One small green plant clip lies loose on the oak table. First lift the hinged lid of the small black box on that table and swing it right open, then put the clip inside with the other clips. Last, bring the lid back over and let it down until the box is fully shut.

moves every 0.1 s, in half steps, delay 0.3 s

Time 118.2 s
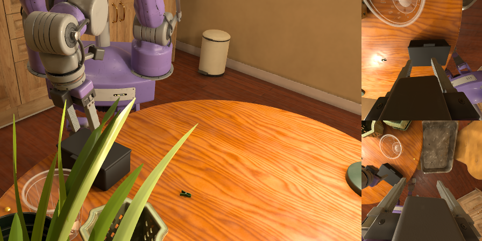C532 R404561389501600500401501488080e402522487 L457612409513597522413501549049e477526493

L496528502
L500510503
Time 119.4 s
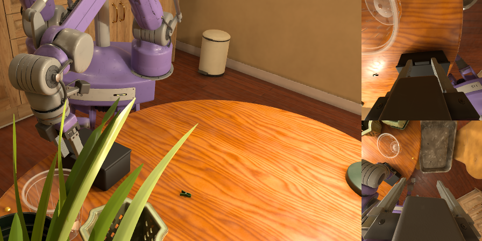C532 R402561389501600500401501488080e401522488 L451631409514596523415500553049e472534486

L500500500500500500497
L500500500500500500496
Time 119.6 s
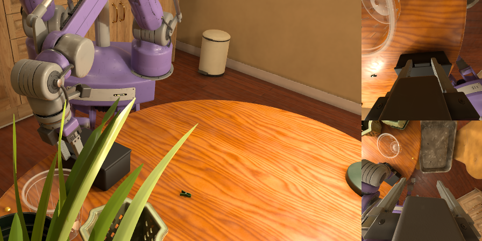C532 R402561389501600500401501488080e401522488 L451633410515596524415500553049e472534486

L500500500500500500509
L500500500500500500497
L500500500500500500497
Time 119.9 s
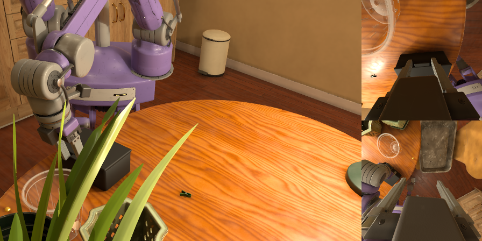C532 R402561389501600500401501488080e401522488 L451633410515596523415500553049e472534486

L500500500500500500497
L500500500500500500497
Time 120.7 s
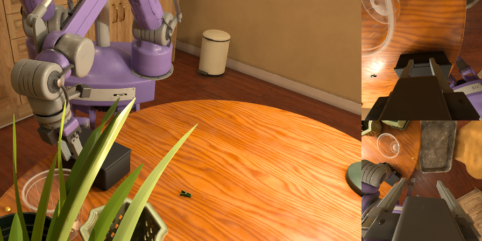C532 R402561389501600500401501488080e401522488 L451633410515596523415500553041e472534486

L500494500
L502486501
L503468503500500500496
L505448507500500500509
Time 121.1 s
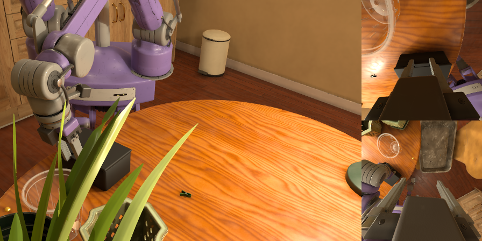C532 R402561389501600500401501488080e401522488 L451633410515596523415500553040e472534486

L511434518497500500500
L518430531495500503500
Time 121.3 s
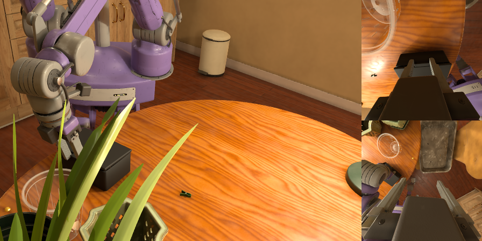C532 R402561389501600500401501488080e401522488 L451631410514596523415500553040e472533486

L523438538487500510500
L523450538476500516500
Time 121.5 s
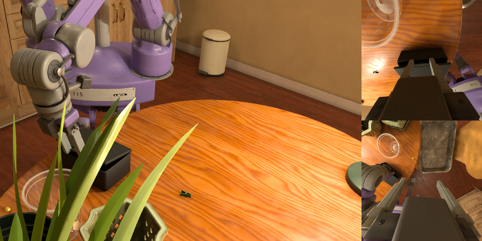C532 R402561389501600500401501488080e401522488 L452626411514596523415500553040e473531488

L521462534470500517500
L518472531469500518500
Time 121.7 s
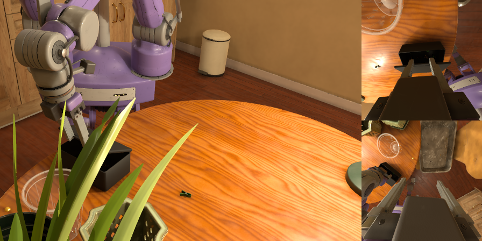C532 R402561389501600500401501488080e401522488 L454618414513597521415500553040e475526494

L516480527469500521500
L516484527468500520500
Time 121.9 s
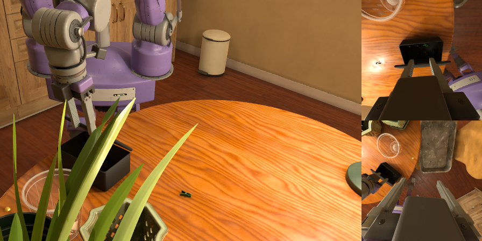C532 R402561389501600500401501488080e401522488 L456612418507599513415500553040e480518504

L518488528469500518500
L519490530469500518500
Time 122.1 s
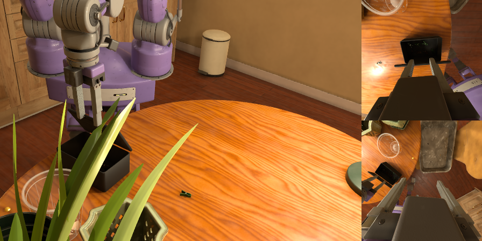C532 R402561389501600500401501488080e401522488 L458609421501600501415500553040e483513515

L519492530469500518500
L519492527469500518500
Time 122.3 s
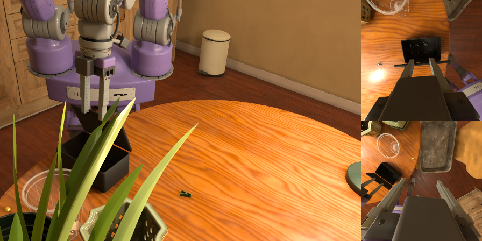C532 R402561389501600500401501488080e401522488 L460608424493599489415500553040e487509525

L518494525470500519500
L515500526470500519500
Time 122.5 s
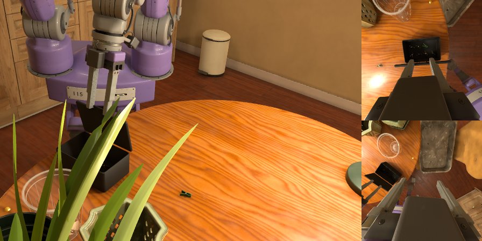C532 R402561389501600500401501488080e401522488 L462607428486596477415500553040e489507535

L513502524473500516500
L513502519477500512500
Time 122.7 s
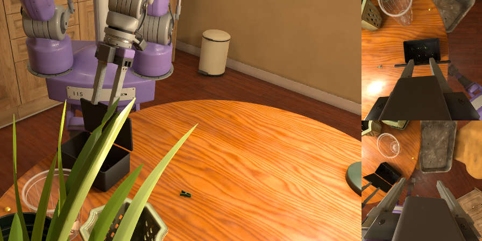C532 R402561389501600500401501488080e401522488 L464606431479592466415500553040e490507545

L509504511484500510500
L505504507489500507500
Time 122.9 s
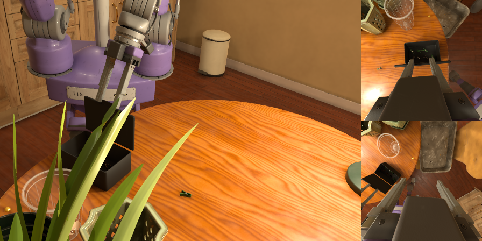C532 R402561389501600500401501488080e401522488 L466606433472585456415499553040e490507552

L502504504495500503500
hold
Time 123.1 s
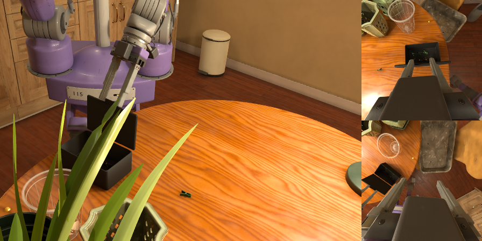C532 R402561389501600500401501488080e401522488 L468606436468579448415500553040e489507557

L500502500
hold
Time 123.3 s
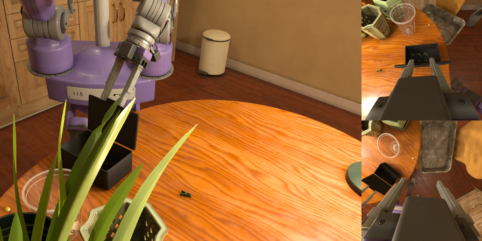C532 R402561389501600500401501488080e401522488 L468606437465576445415500553040e488507559

L498502499501500498514
L498502499500500500509
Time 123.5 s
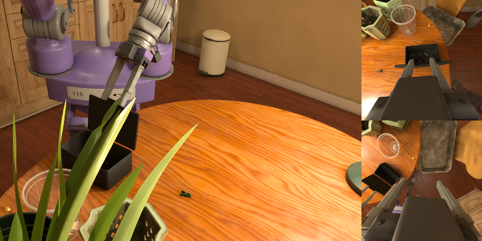C532 R402561389501600500401501488080e401522488 L469606437465575444415500553040e488507559

hold
hold
hold
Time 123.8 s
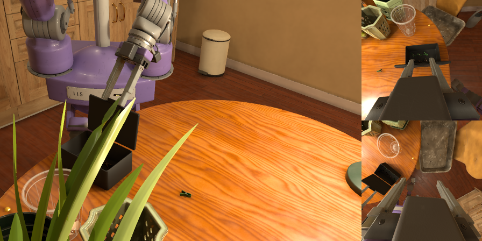C532 R402561389501600500401501488080e401522488 L469606437465575444415500553040e488507559

L505492504
L511480512
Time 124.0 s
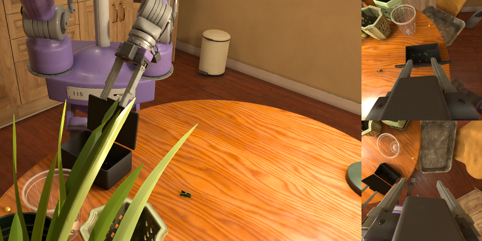C532 R402561389501600500401501488080e401522488 L468606437465575444415500553049e488507559

L521474510504492501500
L528474498510478503500
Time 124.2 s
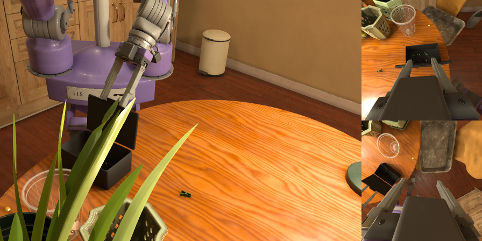C532 R402561389501600500401501488080e401522488 L468606437465575444415500553049e488507559

L531480485515470504500
L532490475515468504474
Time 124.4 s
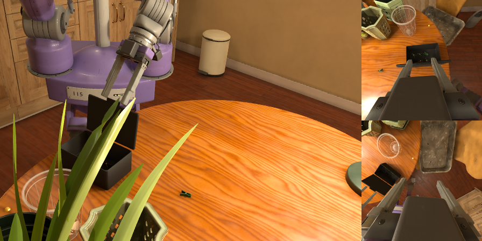C532 R402561389501600500401501488080e401522488 L470604438465575444415500553049e487508562

L533496473515468504500
L533496476515468504500
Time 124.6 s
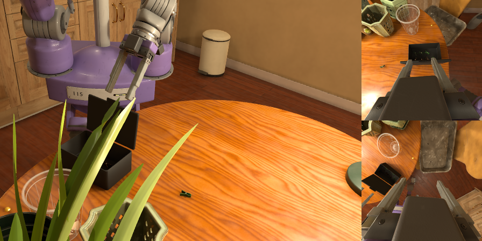C532 R402561389501600500401501488080e401522488 L473601438468577444411497546049e487508564

L533498476515466504500
L533504476515466504500
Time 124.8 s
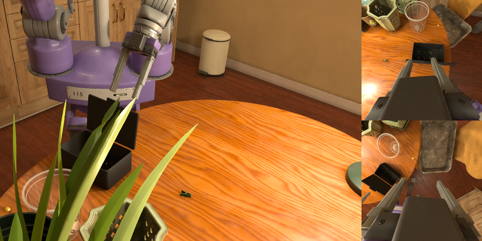C532 R402561389501600500401501488080e401522488 L476600435474580445407493535049e487508563

L532510475515468504500
L532512475515468504500
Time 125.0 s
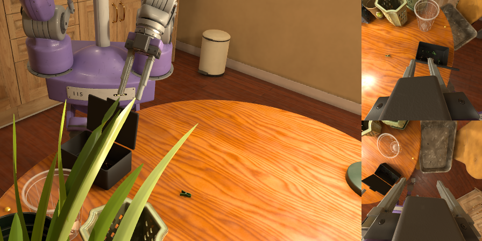C532 R402561389501600500401501488080e401522488 L480600433479582447403489523025e487507560

L532514475515466504500
L533516476515466504500
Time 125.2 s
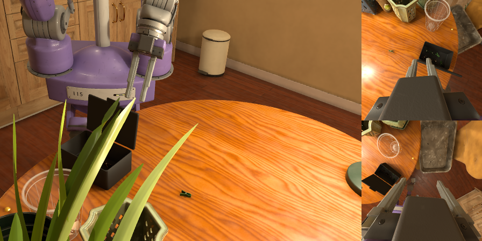C532 R402561389501600500401501488080e401522488 L483600430484585449401487509023e487507556

L533520476515468504500
L532524475515468504500
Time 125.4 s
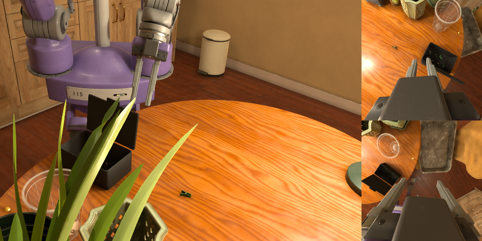C532 R402561389501600500401501488080e401522488 L487601427488587453401485497023e487507551

L532524475515468504500
L532524475515468504500
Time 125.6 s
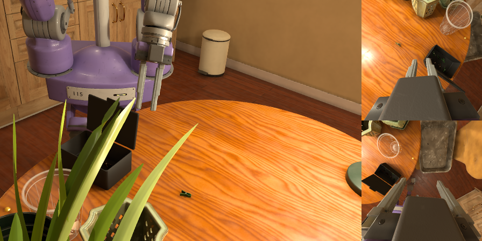C532 R402561389501600500401501488080e401522488 L490603424493590456403484483023e488507546

L531524476515468504500
L531526476515466504500
